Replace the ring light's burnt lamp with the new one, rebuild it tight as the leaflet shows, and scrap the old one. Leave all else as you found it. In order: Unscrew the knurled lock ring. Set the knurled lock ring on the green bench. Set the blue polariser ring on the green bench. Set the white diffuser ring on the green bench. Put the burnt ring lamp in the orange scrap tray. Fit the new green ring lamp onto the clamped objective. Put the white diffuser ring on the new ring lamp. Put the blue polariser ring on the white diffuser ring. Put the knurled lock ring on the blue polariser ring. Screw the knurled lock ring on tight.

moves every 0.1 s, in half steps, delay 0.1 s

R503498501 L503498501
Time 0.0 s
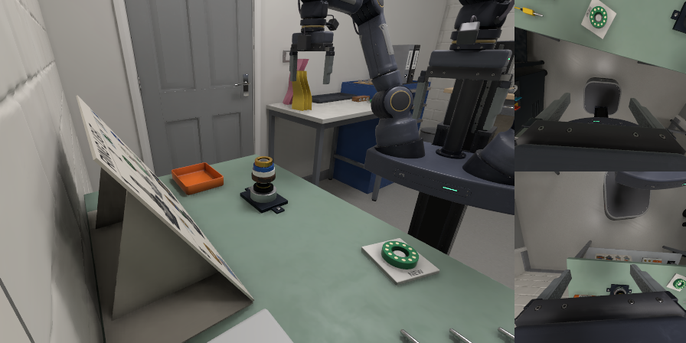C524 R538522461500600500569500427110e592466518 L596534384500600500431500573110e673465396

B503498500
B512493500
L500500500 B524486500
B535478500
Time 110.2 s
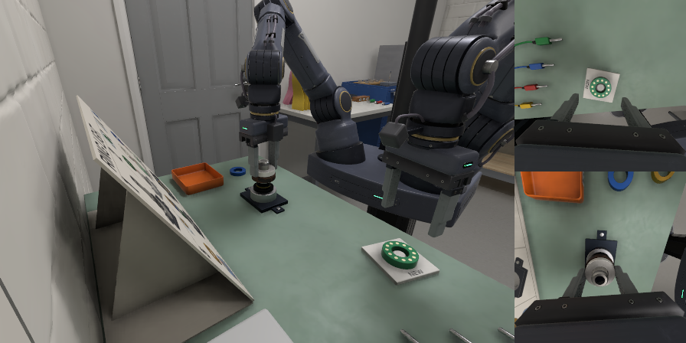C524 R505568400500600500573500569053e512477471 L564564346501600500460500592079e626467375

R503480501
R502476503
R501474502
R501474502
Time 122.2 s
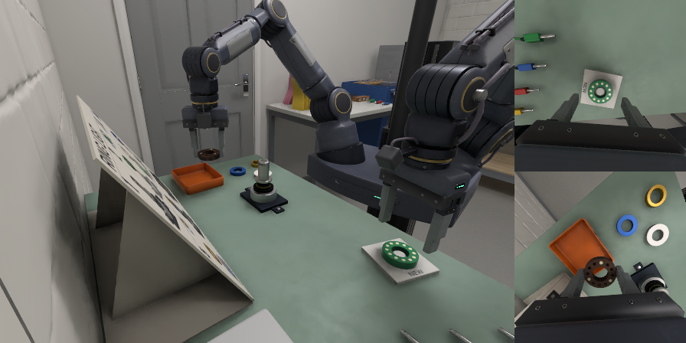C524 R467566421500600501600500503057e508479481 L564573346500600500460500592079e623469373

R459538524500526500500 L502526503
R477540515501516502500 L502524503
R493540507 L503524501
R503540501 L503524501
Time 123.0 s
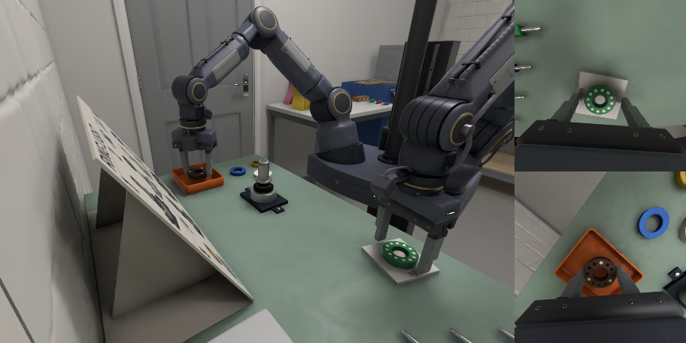C524 R458583426499600501599501484057e502486478 L564584346500600500460500592079e617472369

R503502501
hold
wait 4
R500500500
hold
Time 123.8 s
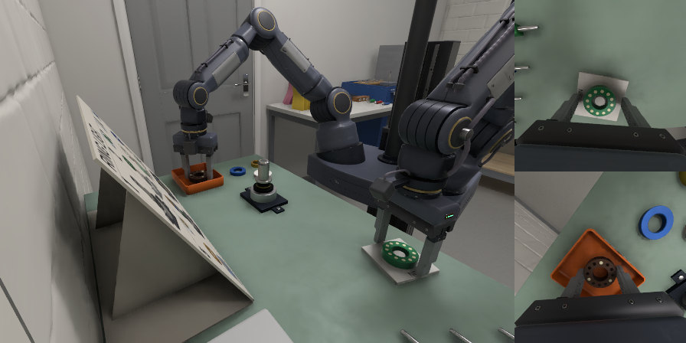C524 R458584426499600501599501484057e501486478 L564584346500600500460500592079e617472369

R501502502
hold
R503502501
R503500501
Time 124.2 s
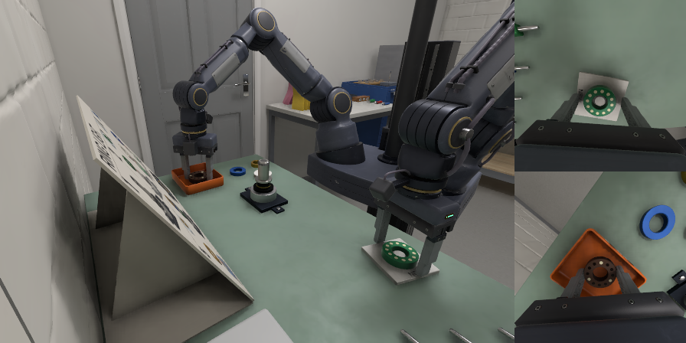C524 R458585426499600501599501484057e501486478 L564584346500600500460500592079e617472369

R503500501
R501500502
R501502502
R501502502
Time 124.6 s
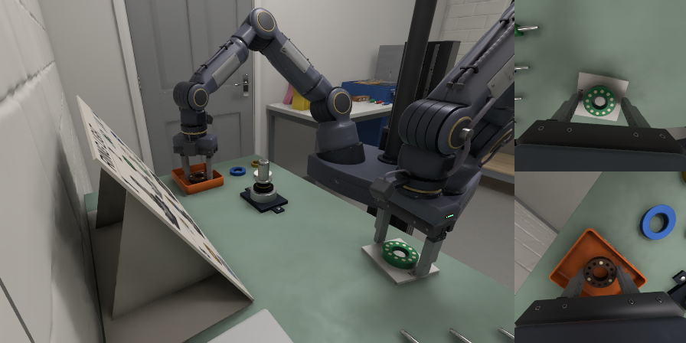C524 R458585426499600501599501484057e501486478 L564584346500600500460500592079e617472369

R503504501
R501498502
hold
hold
R503498501
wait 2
R503498501500500500514 L503498501500500500494
R503498501500502500511
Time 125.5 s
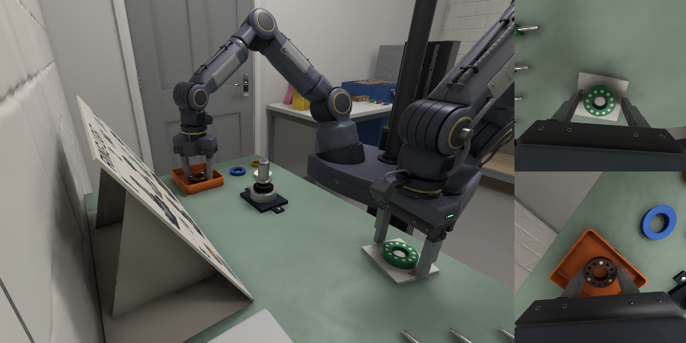C524 R458585426499600501599501484057e501486478 L564584346500600500460500592079e617472369

hold
L501500502500500500494
hold
L501500502500500500494
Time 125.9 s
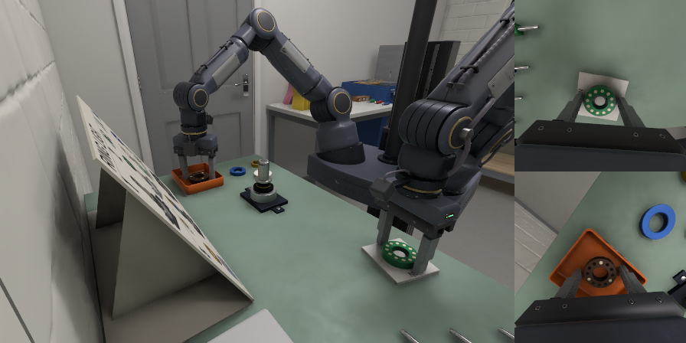C524 R458585426500600501599501483068e501486478 L564584346500600500460500592067e617472369

hold
L503498501500500500494
hold
L500498500500500500494
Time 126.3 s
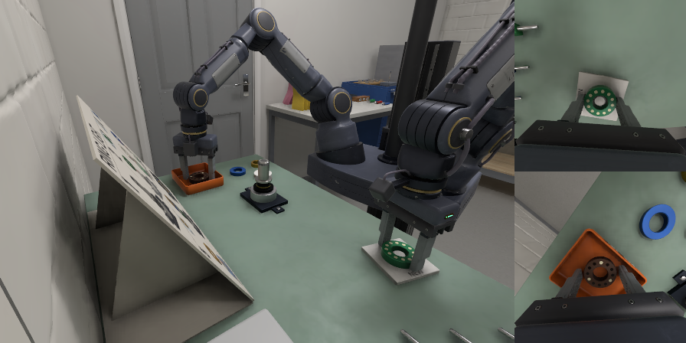C524 R458585426499600501599501483068e501486478 L564584346500600500460500592057e617472369

hold
hold
L503498501
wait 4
R503490501499498498500 L501492502
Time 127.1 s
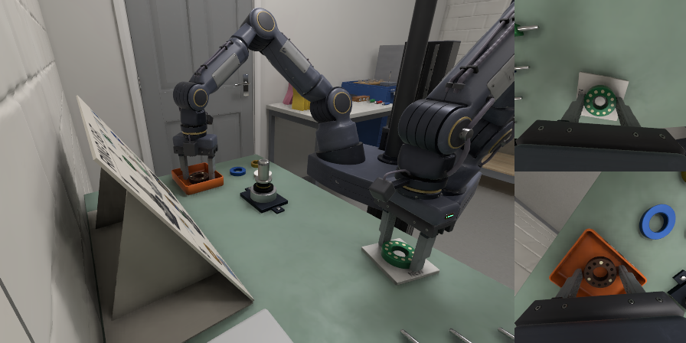C524 R458585426500600501599501483068e501486478 L564584346500600500460500592057e617472369

R503478501 L503486501
R503464501497500499500 L503474501
R504458499 L499468503
R504454499500498500500 L490462511500502500500
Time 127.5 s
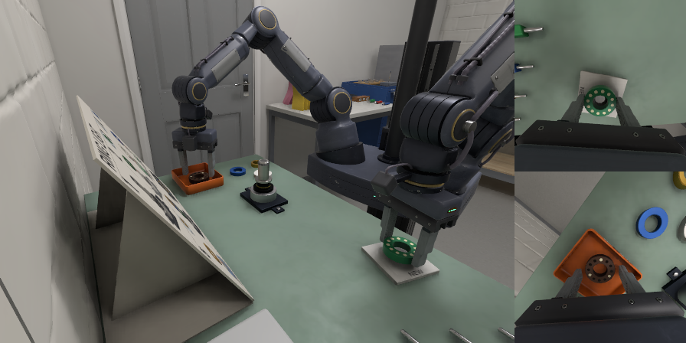C524 R458581426500600499599500484068e502485479 L564581346500600500460500592057e619471370

R504458502500494500500 L480462520500504500500
R508468509500486500500 L464464536500508500500
R515476516500478500500 L452464548500510500500
R521486517500470500500 L448462553500512500500
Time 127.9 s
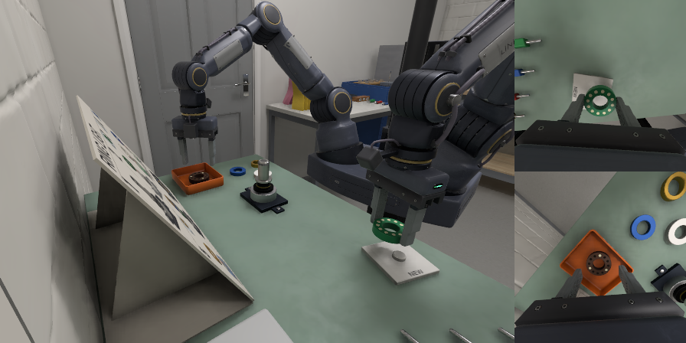C524 R459573427500600499600500491068e505482481 L559573351500600500464500593057e619470373

R522490519500466500500 L448462553500512500500
R525490520500464500500 L446462552501512502500
R525490520500466500500 L446466552501512502500
R524490518500466500500 L449466547500512500500
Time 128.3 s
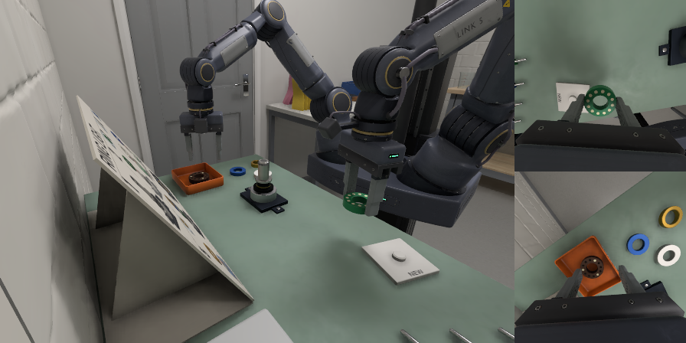C524 R464571431500600499599500517068e509478486 L546565363500600500473500596057e614469377

R524490518500464500500 L448466548500512500500
R524490518500466500500 L449464547500512500500
R524490518500466500500 L448464548500512500500
R525490520500466500500 L446468549499512503500
